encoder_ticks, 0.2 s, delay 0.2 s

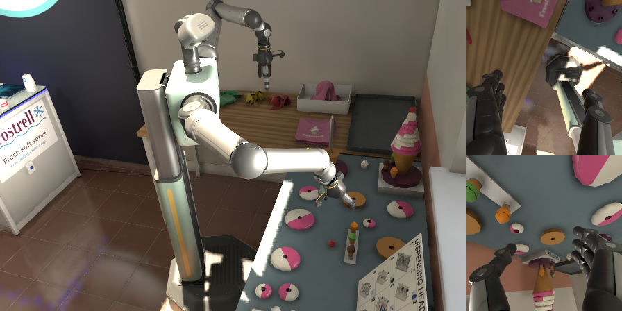R joints 102 65 -124 106 -37 2 0, 572 -293 907, 35 35 -87, -65 76 4, 94, tips 0 -56 145, 23 54 147, 0 55 147, -23 55 147. L joints 168 60 -139 136 -84 39 -118, 347 320 1158, 0 0 -100, 0 -100 0, 126, tips 0 76 145, 23 -74 147, 0 -74 147, -23 -74 147. Torso joints 755. Base. Camera 255 -1429 1902, -5 83 -55, 100 0 -10
3212,2789,638,3255,1627,2066,2044,94,0,-56,145,23,54,147,0,55,147,-23,55,147,3959,2726,467,3594,1091,2493,708,126,0,76,145,23,-74,147,0,-74,147,-23,-74,147,755,0,0,2048

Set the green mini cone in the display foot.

3223,2832,624,3117,1575,2204,1836,93,0,-57,144,23,54,147,0,55,147,-23,55,147,3959,2725,467,3594,1091,2494,708,126,0,76,145,23,-74,147,0,-74,147,-23,-74,147,755,0,0,2048
